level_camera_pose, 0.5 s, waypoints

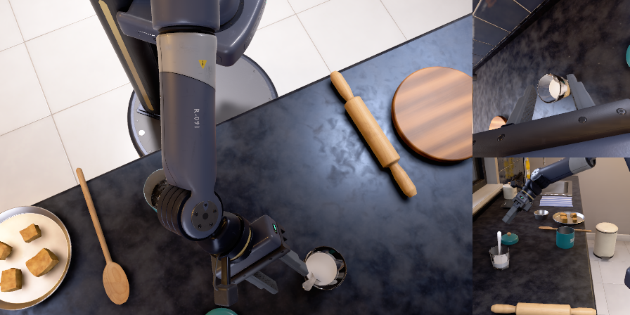R 81 723 26, 63 69 -36, -76 47 -44, 50. Camera 899, 0 95 30, 100 0 0
R520681257563569464424547456050

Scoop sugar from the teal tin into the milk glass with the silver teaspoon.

R530693252563569465424547456020
